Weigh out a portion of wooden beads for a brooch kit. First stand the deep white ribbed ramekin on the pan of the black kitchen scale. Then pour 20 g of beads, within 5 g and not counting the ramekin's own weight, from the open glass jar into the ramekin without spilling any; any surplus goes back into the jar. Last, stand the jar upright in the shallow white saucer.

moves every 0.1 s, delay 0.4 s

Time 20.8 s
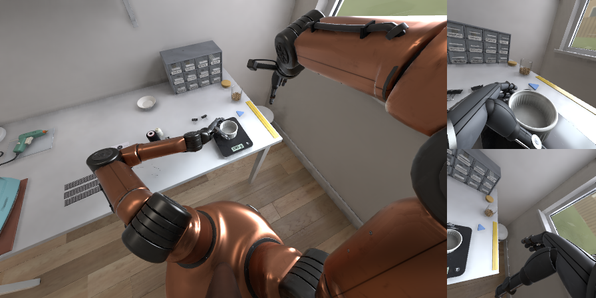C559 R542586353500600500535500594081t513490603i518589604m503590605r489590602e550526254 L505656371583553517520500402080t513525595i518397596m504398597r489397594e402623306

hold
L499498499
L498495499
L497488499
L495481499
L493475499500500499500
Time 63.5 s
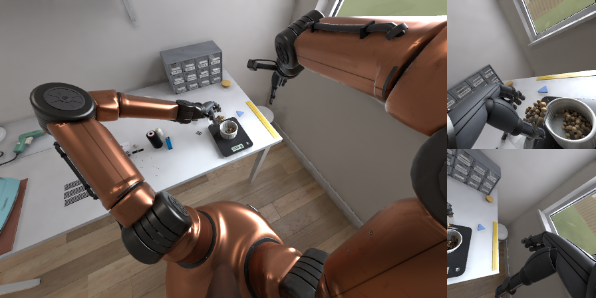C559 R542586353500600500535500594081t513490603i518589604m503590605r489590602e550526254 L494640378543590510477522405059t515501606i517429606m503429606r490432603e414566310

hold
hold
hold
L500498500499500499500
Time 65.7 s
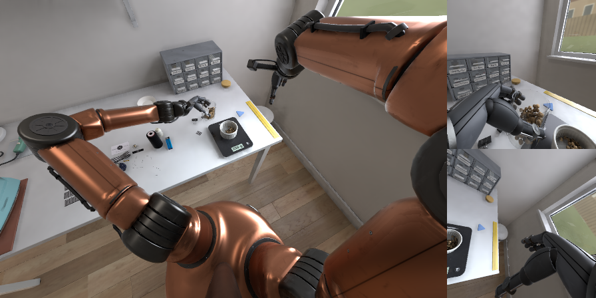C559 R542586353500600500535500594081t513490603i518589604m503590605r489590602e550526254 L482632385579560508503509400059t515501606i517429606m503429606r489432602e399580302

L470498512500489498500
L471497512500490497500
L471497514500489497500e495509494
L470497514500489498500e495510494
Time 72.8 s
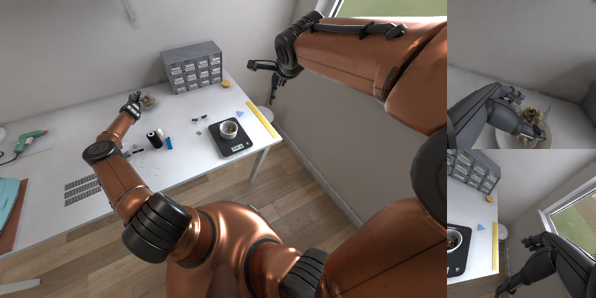C559 R542586353500600500535500594081t513490603i518589604m503590605r489590602e550526254 L384654431535550579590507456064t515504605i517427606m503427606r489430602e403617309

Lt501496503
hold
hold
hold
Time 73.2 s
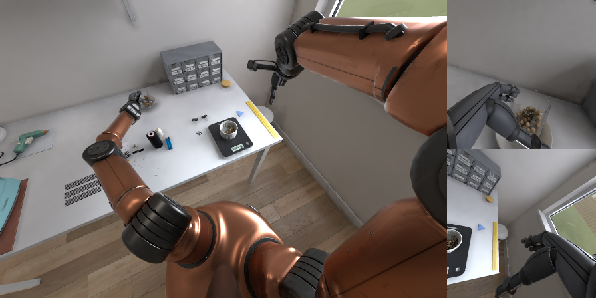C559 R543586353500600500535500594081t513490603i518589604m503590605r489590602e550526254 L384654431535550579590506456080t514523596i517405601m503404602r490409600e403617309

Lt498500500
Lt498500500
hold
hold
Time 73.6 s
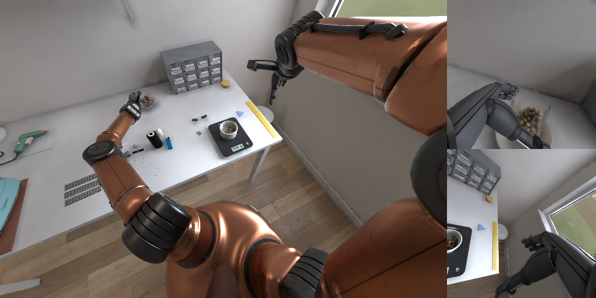C559 R543586353500600500535500594081t513490603i518589604m503590605r489590602e550526254 L384654431535550579590506456080t514519599i517403600m503402601r489402597e403617309

L500499499
L499498497
L498494494
L496491490
L494488486
L494487484
L494486484
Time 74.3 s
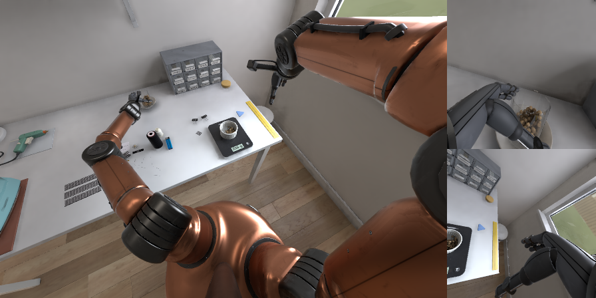C559 R542586353500600500535500594081t513490603i518589604m503590605r489590602e550526254 L384654430535550579590506456080t513519599i517403600m503402601r489402597e402617308

L493486484
L494486484
L495485484
L496484484
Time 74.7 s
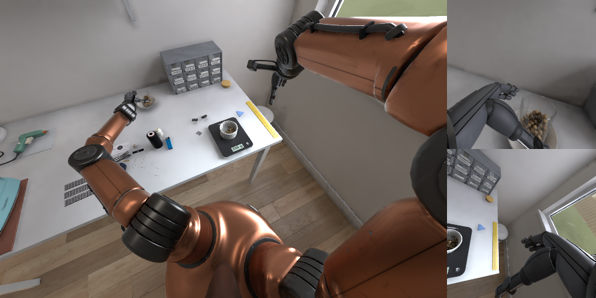C559 R543586353500600500535500594081t513490603i518589604m503590605r489590602e550526254 L382649425535550579590507456080t513519599i517403600m503402601r489402597e397614302

L497484485
L498484485e492488485
L498484485e493488483
L498483485e494487484
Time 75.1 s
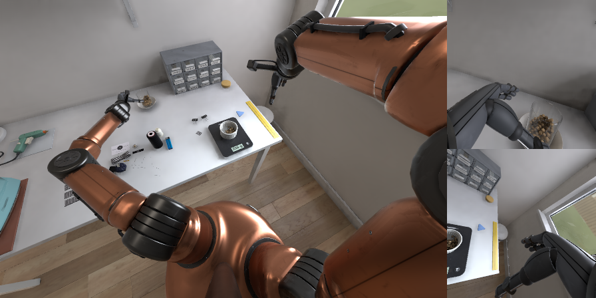C559 R543586353500600500535500594081t513490603i518589604m503590605r489590602e550526254 L379643418535550580590507456080t513519599i517403600m503402601r489402597e392608295

L498481485
L498484485
L498484486
L498486488
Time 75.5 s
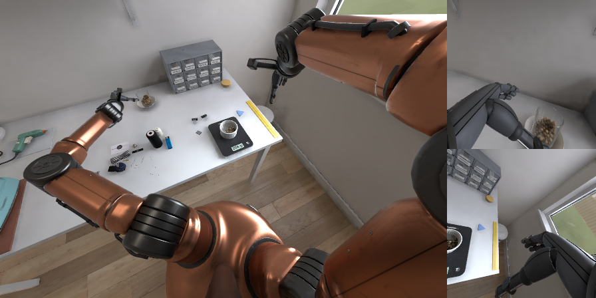C559 R542586353500600500535500594081t513490603i518589604m503590605r489590602e550526254 L378636411535550579590506457080t513519599i517403600m503402601r489402597e388602288

L498488490
L499493494
L500497497
hold
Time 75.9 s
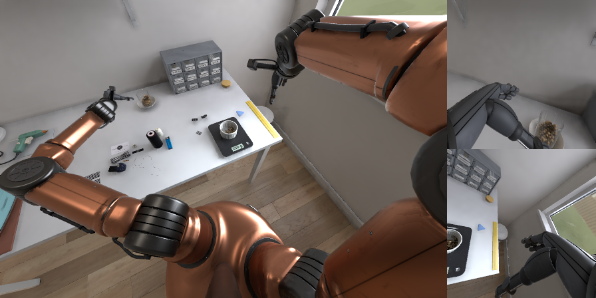C559 R542586353500600500535500594081t513490603i518589604m503590605r489590602e550526254 L377628405535550580590507456080t513519599i517403600m503402601r489402597e386595281

hold
L500499500
hold
hold
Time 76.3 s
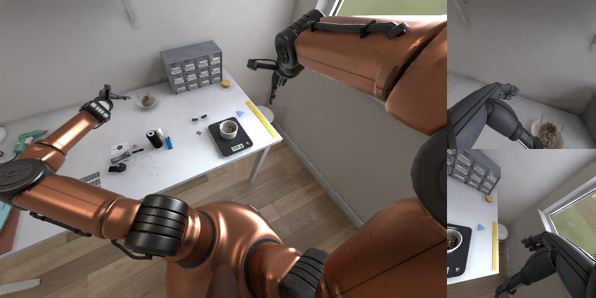C559 R542586353500600500535500594081t513490603i518589604m503590605r489590602e550526254 L376625402535550579590506456080t513519599i517403600m503402601r489402597e385592278

hold
hold
hold
hold
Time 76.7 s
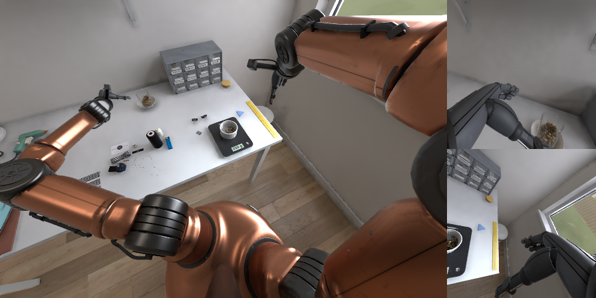C559 R542586353500600500535500594081t513490603i518589604m503590605r489590602e550526254 L376625402535550579590506456080t513519599i517403600m503402601r489402597e386592278

hold
hold
hold
hold
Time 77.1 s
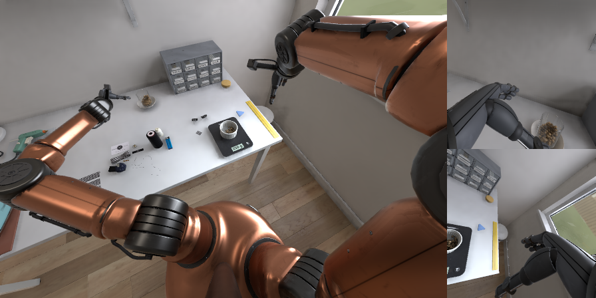C559 R542586353500600500535500594081t513490603i518589604m503590605r489590602e550526254 L376625402535550579590506456080t513519599i517403600m503402601r489402597e386592278

done
